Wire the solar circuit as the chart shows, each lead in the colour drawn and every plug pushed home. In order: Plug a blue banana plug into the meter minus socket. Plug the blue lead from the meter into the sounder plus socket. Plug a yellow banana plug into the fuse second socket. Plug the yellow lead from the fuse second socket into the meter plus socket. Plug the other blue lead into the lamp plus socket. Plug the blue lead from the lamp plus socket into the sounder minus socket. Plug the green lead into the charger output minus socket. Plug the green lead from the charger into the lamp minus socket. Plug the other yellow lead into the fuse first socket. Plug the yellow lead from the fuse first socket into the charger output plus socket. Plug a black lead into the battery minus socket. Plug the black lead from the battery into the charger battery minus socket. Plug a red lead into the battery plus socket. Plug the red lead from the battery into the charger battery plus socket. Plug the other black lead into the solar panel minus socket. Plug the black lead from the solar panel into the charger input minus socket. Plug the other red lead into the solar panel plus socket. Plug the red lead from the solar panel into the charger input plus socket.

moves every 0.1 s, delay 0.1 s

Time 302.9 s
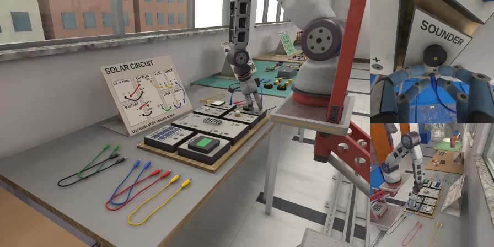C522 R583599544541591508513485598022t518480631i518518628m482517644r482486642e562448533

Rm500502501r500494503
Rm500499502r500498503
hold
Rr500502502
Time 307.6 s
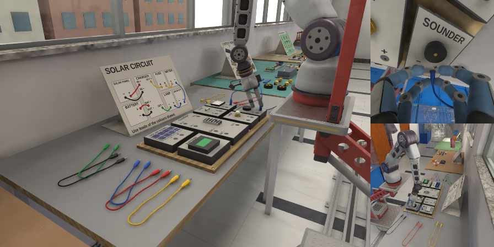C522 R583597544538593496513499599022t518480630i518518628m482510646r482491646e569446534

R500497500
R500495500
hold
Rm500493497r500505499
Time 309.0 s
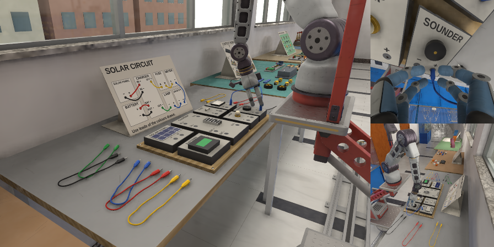C522 R583595544537593496513499599022t518480630i518518628m482519646r482481647e570444533

hold
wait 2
R497495501
R493490501
R489483502499500501500
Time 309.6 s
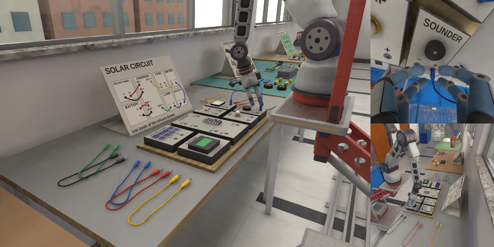C522 R582593545537593496513499599022t518480631i518518628m482518646r482482647e570443532

R487480504499499501500
R485475507500496504500
R482474509500494507500
R482475512500491510500
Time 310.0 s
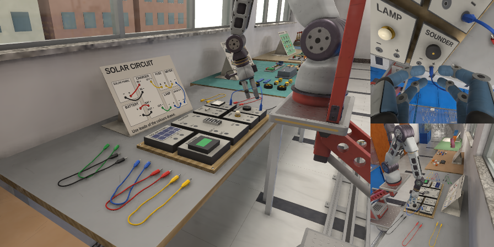C522 R575584547532595497508500600022t518480631i518518628m482518646r482482647e574435524

R482479514499489511500
R483480515499487512500
R482480515499487513500
R483481515499488514500
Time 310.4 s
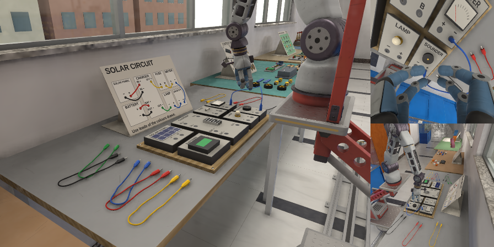C522 R568576553516599500491501600022t518480631i518518628m482518646r482482647e582429519

R484484516499488514500
R486490519497489514500
R487496521496490514500
R489502524494491515500
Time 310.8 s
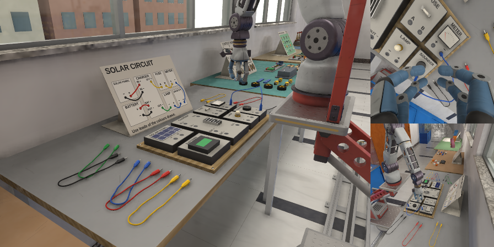C522 R561571560497600497476502597022t518480630i518518628m482518646r482482647e587428519

R490503525494492516500
R490505527493492516500
R490505527493492515500
R490506527493492515500
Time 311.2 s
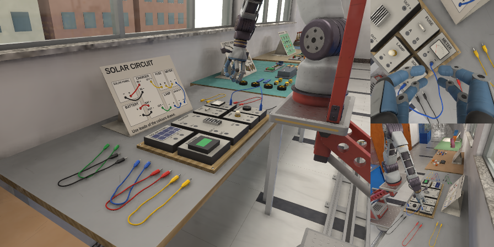C522 R556573570477596486465505593022t518480630i518518628m482518646r482482647e590433531

R490505526493492516500
R490505527493492516500
R490505527494492516500
R491504527494492516500
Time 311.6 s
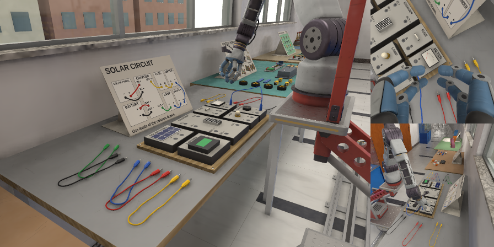C522 R551574581460588473453505588022t518480630i518518628m482518646r482482647e593443544

R491505526493492516500
R490506526493492515500
R489507525493492515500
R488509525493493515500
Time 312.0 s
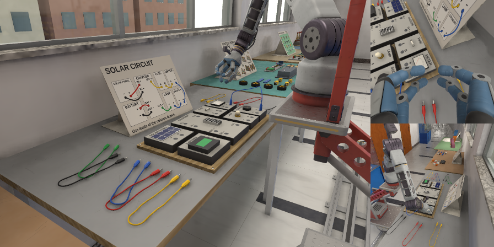C522 R547576591446574460443503582022t518480630i518518628m482518646r482482647e594457557

R488513525492493515500
R486520524491493514500
R485528522490494513500
R484535520490494512500
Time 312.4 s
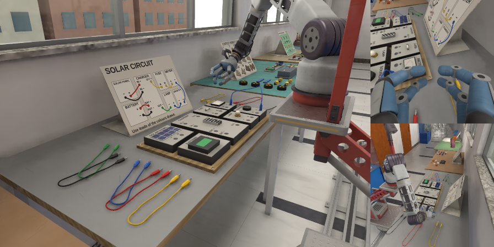C522 R541583600439557446434501575022t518480630i518518628m482518646r482482647e593480569

R485537518490494512500
R487534516491495511500
R490528513492496509500
R492521510494497507500
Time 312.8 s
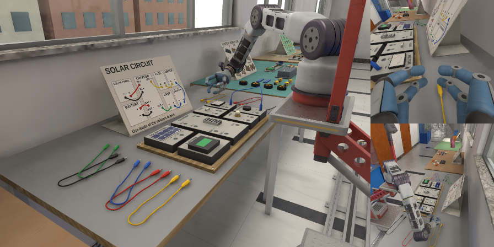C522 R535596606436540434428501570022t518480631i518518628m482518646r482482647e591510576

R493516507496498505500
R496508504
hold
hold
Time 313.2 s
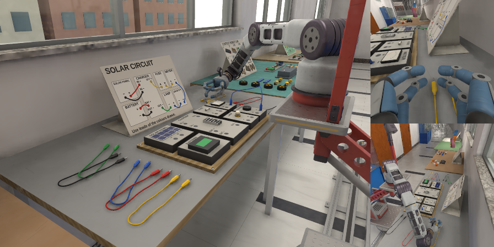C522 R534600608436535431427500568022t518480631i518518628m482518646r482482647e591522577

hold
hold
R500502500
R499504500
R499506500500499500500
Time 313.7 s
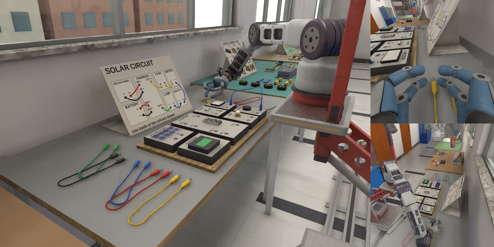C522 R534600608436535432427500568022t518480631i518518628m482518646r482482647e591522577

R499506500
R499506500
R499506500
R499506501500499500500
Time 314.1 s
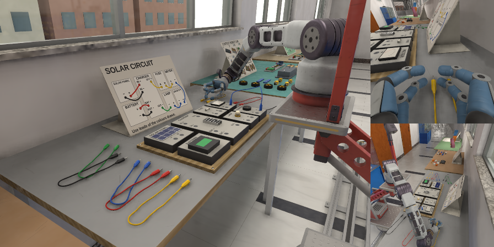C522 R533603608437535431426500568022t518480631i518518628m482518646r482482647e590526576

R500506500
R499507500
R499507500
R499506500500499500500
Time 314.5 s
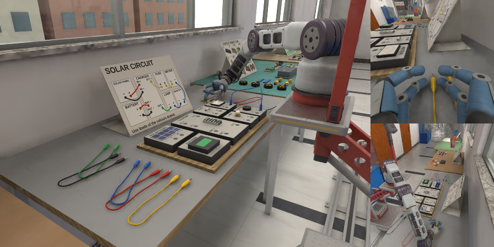C522 R533606608437535430426500567022t518480631i518518628m482518646r482482647e590530576

R499503500
R499503500
hold
R500502500
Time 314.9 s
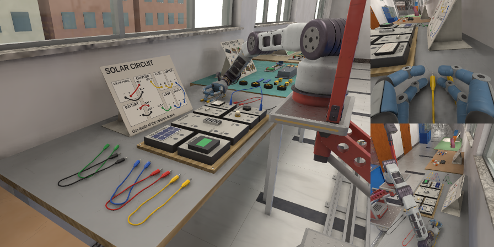C522 R533607608438535430425500566022t518480631i518518628m482518646r482482647e590532576

R500502500
R500503500
hold
R500503500m500501501
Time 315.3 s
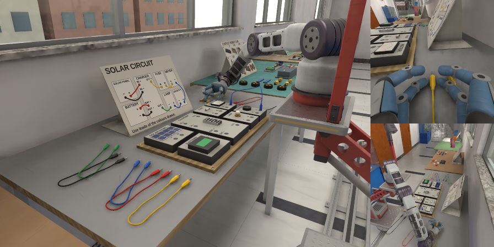C522 R533607608438535430425500566022t518480631i518518628m482518646r482482647e590533576

R500500500
Rr500501499
Rm500502501
Rm500501500
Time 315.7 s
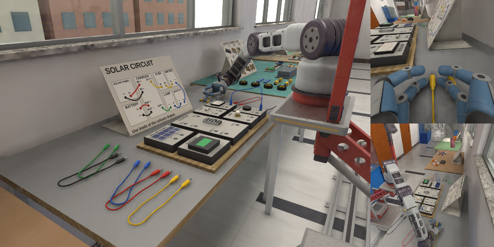C522 R533607608438535430425500566022t518480631i518518628m482518647r482483646e590533576

Rm500501499r500499500
Rm500500499
R500501500m500500499r500499501
hold
R499502500m500499500
hold
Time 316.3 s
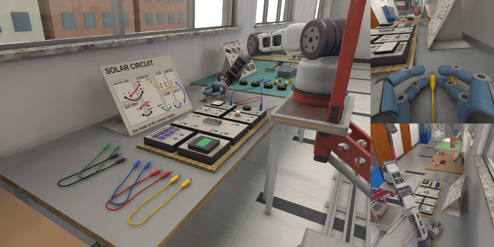C522 R533607608438535430425500566022t518480630i518518628m482518646r482482647e590533576

Rm500499501
hold
Rm500500502
R500502499
Rm500501501r500501500
Rm500502500
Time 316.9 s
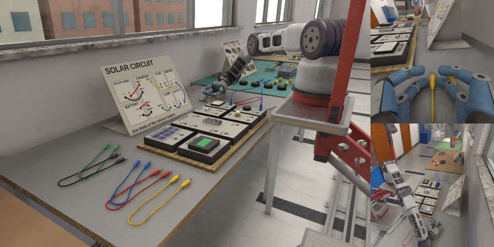C522 R533607608438535430425500566022t518480631i518518628m482517647r482482647e590533576

hold
Rm500491499r500508500
Rm500485494r500515494
Rr500514494
Rm499493496r499507496
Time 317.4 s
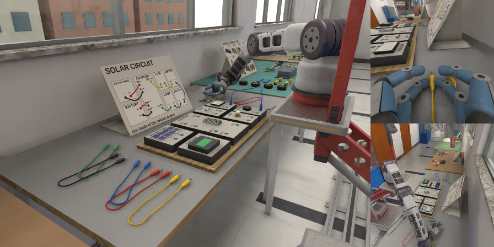C522 R533607608438535430425500566022t518480630i518518628m482511645r482488645e590533576

Rm498493497r497506497
Rm498494498r497505498
Rm498494498r497505498
Rm498494498r496505498
Rm498494498r496504499
Rm498494498r496504499
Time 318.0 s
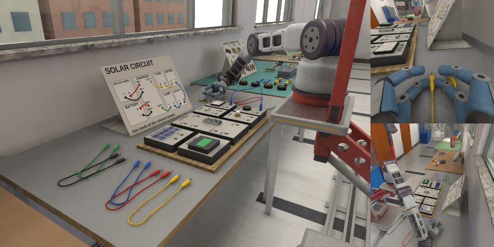C522 R532607608438535430425500566022t518480630i518518628m482511645r482487645e590533576

hold
hold
R500496499
R501491499501499499500
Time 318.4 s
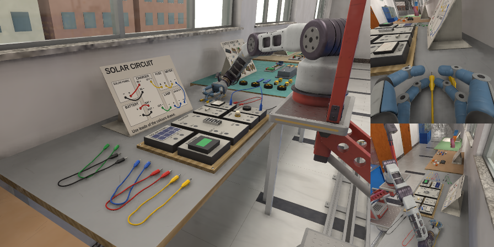C522 R533607608438535430425500566022t518480630i518518628m482511645r482487645e590532576

R502485498503499498500m500493497
R504483497505498496500m500491496
R505480494508496494500m500490496
R507481492511494492500m500489495
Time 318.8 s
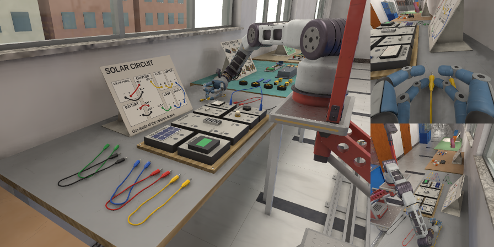C522 R534601607442542431423499564022t518480630i518518628m482509644r482486646e589518576

R508480490513494491500m500490496r500507498
R509481491514494490500m500492496
R509482490514493490500
R509482490513493490500
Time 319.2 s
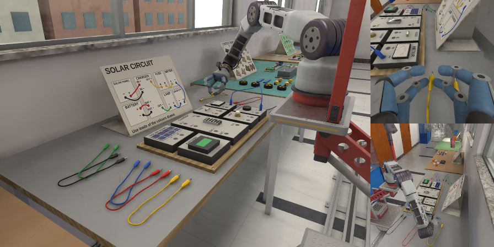C522 R538594603454562436418498557022t518480630i518518628m482508644r482485646e587495573

R508482488513493490500
R505482487513493490500
R500484483513494491500
R495485478513495492500
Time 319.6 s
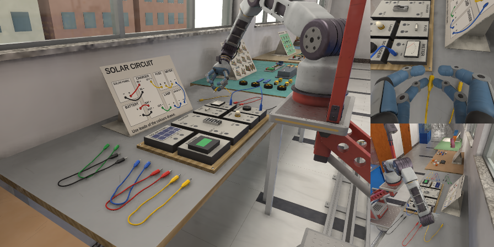C522 R540587598468578446413499549022t518480630i518518628m482508644r482485646e583476565

R490486472512495493500
R485487468511495494500
R481488464510495495500
R479488462510495495500
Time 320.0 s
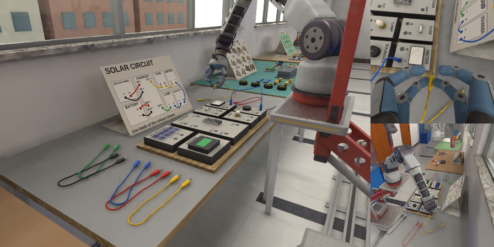C522 R535583585478588457410498543022t518480630i518518628m482508644r482485646e577460553

R478489462511495495500
R479489462511496496500
R480489463510496496500
R481489463510496495500
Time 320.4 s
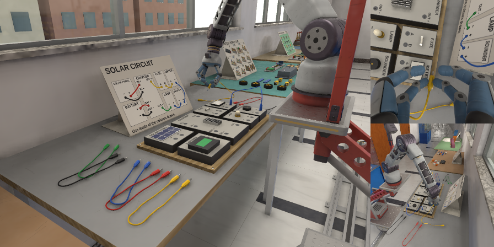C522 R527578570486594470407498537022t518480630i518518628m482508644r482485646e571447538

R480489463510495495500
R481488463511495496500
R481490464511496496500
R484491464511496496500
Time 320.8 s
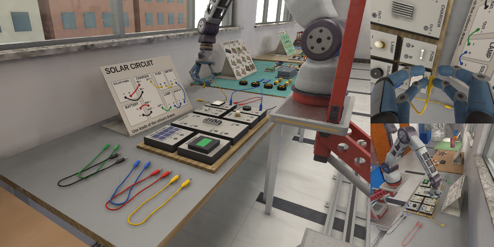C522 R520574556493598484405498531022t518480630i518518628m482508644r482485646e566439523

R491497468511495495500
R502502473512494496500
R514511480514493497500
R524515485515493497500
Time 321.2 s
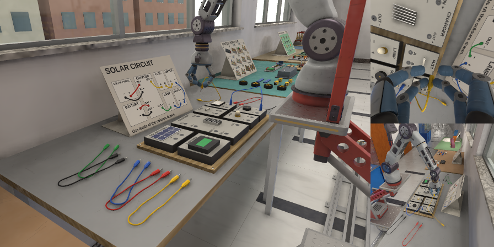C522 R520575545499600501403499523022t518480630i518518628m482508644r482485646e564434512

R525516488513494498500
R521514490510495498500
R519513492509495498500
R518513493509495498500
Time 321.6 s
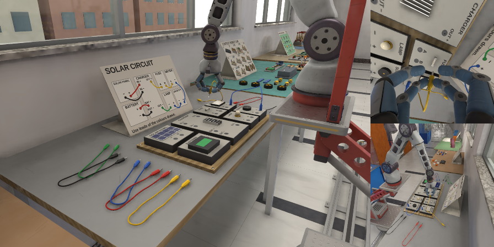C522 R530581541501599517401498515022t518480630i518518628m482508644r482485646e562434508

R516511493508496499500
R514511494507497499500
R514511495507497499500
R514513495507497499500
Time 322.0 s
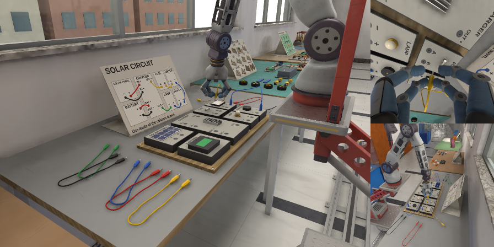C522 R536586539501596527400498510022t518480630i518518628m482508644r482485646e559435507

R514516495507497499500
R511518495506497499500
R507516497505498500500
R503511498503499500500
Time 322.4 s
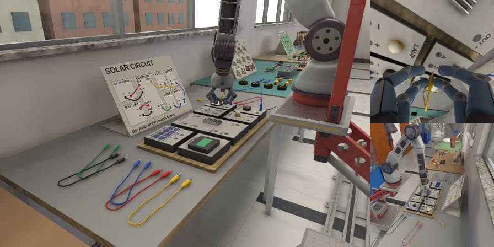C522 R541592538501594535400499506022t518480630i518518628m482508644r482485646e553440508

R502505499
hold
R500500500
hold
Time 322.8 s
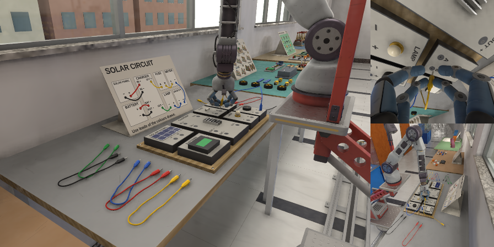C522 R541593537501593536400499505022t518480630i518518628m482508643r482485646e552441509

hold
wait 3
R500500500500500499500
R500501500501500497500
R500502500502500495500
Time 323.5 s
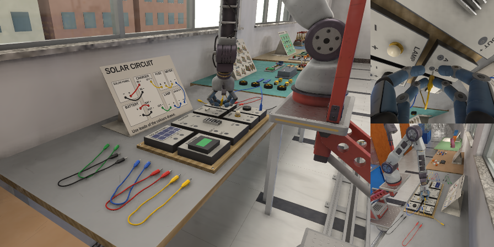C522 R541593537502593536400500505022t518480630i518518628m482508643r482485646e551441508

R499503499503500494500
R499502500504500493500
R499502499503500493500
R500502500503500493500
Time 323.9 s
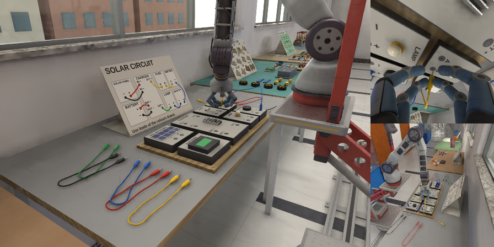C522 R541594537510591540400508505022t518480630i518518628m482508643r482485646e547444506

R499503499503500493500
R499502499503500494500
R500502499502500496500
R500501500501500498500
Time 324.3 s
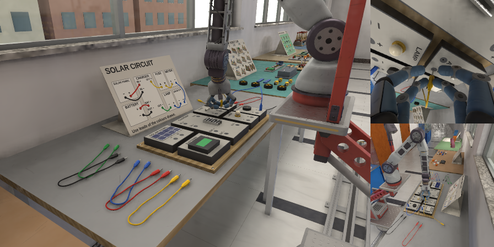C522 R541595537517588543402516506022t518480630i518518628m482508643r482485646e543446504

R500500500
hold
hold
hold
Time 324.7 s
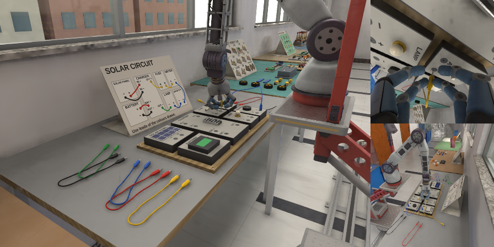C522 R541595537518588544402518506022t518480630i518518628m482508643r482485646e543447504

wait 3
R500501500
R499502501
R499503501500500499500
R499503501
R500503500
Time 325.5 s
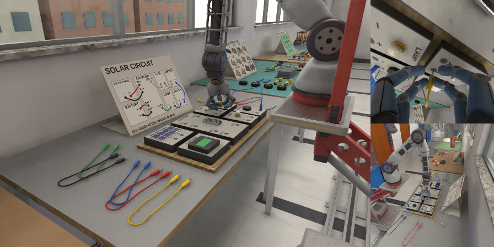C522 R541596537519588544402518506022t518480630i518518628m482508643r482485646e542448504

R500503500
hold
R500502500
R500502500
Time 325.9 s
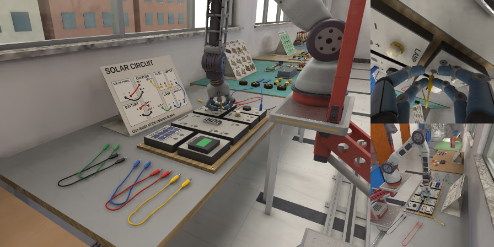C522 R541597537519588544402518506022t518480630i518518628m482508643r482485646e542449504

R500503500
R499502500
hold
hold
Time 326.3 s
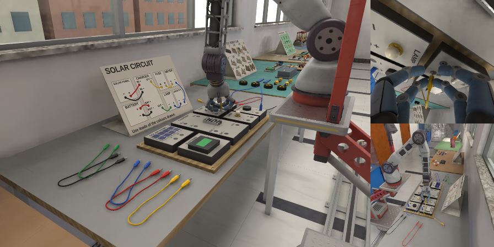C522 R541598537519588544402518506022t518480630i518518628m482507643r482485646e541449504

R500502500
R500503500
R501504500
R501504500
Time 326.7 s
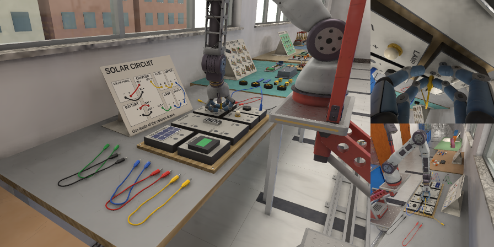C522 R541599537519588544402518506022t518480630i518518628m482507643r482485646e540450505

R501504500
R500504500
hold
hold
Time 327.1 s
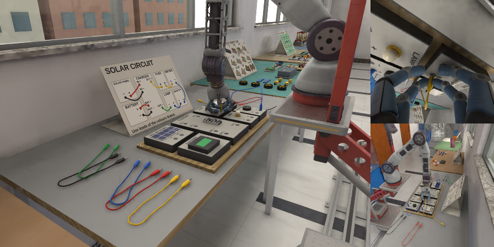C522 R541600537519588544402518506022t518480630i518518628m482507643r482484646e540451505

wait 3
Rm500508500r500497500
Rm500507499r500495500
Rm500507499r500495500
Rm500510501r500497500
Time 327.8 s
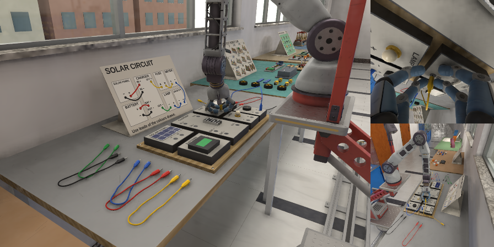C522 R541600537519588544402518506022t518480630i518518628m482512642r482482646e539451505

Rm500506503r500501500
Rm500502503
Rm500499503
Rm500499502
